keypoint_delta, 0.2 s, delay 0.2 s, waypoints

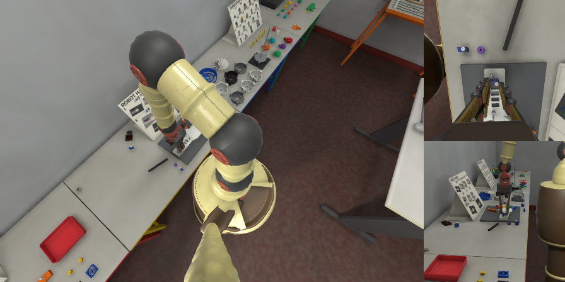R -197 912 365, 1 100 0, -83 0 56, 22. Camera 973, 0 91 41, 100 0 0

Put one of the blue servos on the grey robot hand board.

R501501502481499513518499489
